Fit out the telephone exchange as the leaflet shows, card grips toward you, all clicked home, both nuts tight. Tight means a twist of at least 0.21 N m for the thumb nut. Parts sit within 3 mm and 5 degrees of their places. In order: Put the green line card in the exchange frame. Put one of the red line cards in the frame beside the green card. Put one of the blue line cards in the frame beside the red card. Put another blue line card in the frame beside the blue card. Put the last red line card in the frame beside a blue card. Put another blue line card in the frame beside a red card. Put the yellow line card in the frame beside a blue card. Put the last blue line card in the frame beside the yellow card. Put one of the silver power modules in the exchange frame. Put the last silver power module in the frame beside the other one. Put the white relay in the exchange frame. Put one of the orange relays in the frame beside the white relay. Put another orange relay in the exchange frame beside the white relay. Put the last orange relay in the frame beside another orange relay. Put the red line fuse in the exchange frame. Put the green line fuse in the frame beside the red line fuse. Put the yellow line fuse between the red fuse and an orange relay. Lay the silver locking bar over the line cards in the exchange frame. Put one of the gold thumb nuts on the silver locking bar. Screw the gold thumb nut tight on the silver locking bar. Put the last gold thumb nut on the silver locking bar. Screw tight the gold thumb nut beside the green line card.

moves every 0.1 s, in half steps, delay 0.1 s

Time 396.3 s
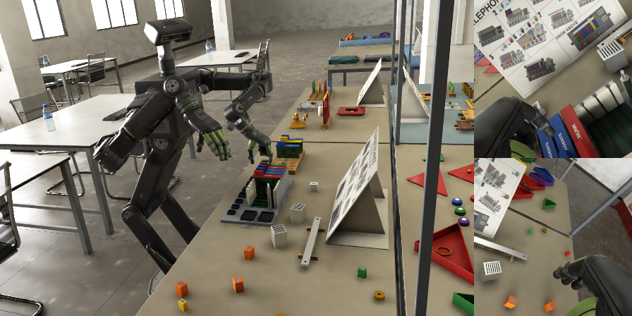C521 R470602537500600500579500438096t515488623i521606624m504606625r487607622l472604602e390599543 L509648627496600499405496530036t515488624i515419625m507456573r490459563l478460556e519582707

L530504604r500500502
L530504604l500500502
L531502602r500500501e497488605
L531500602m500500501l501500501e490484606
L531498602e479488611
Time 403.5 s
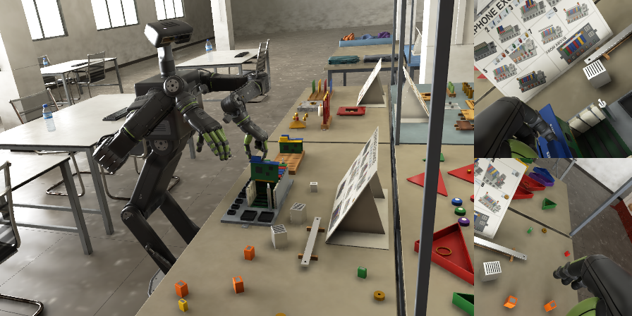C521 R470602537500600500579500438096t515488623i521606624m504606625r487607622l472604602e390598543 L504638609490600501405490530020t515478624i515430625m507455563r490457556l478458551e513582688

L504502502
L504500502
L501504503499500497500
L498510504
L497506503499500497500
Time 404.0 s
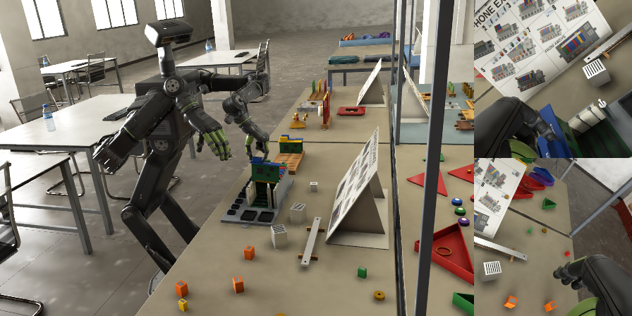C521 R470602537500600500579500438096t515488623i521606624m504606625r487607622l472604602e390598543 L504639609490599502405490530020t515478624i515430625m507455563r490457556l478458551e513584688

hold
hold
L496510505499500497500
L493522506496500494500e499528502
L493536506497502492500e494550498
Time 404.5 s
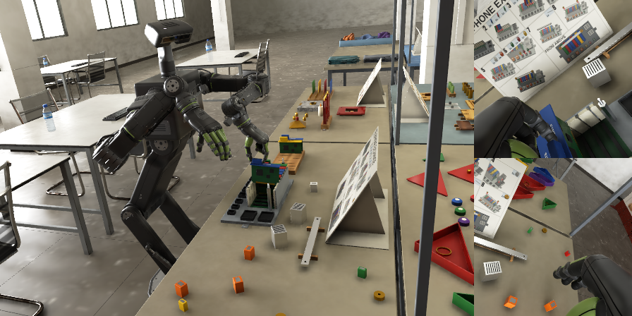C521 R470602537500600500579500438096t515488623i521606624m504606625r487607622l472604602e390598543 L504642609492600501405492530020t515478624i515430625m507455563r490457556l478458551e513586688

L496544505499500493500e494554500
L497548503e490558498
L499546502t500487498e488560502
L502540501e488552503
L504536502500500500500t500486497i501509498e490538502
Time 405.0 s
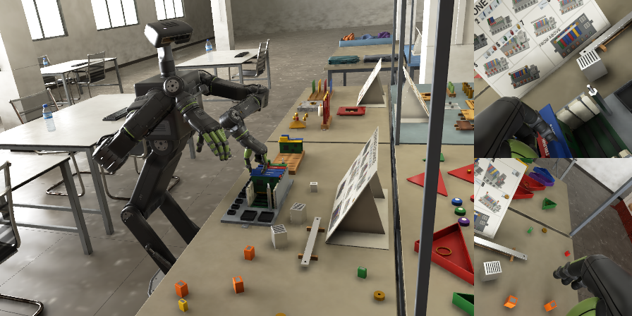C521 R470602537500600500579500438096t515488623i521606624m504606625r487607622l472604602e390598543 L503653609496600500405496531021t515480624i515432624m507455563r490457556l478458551e510601689

L503534503e492532503
L503526503e493526501
L503518503i501507499
Lt501485497i501509499
hold
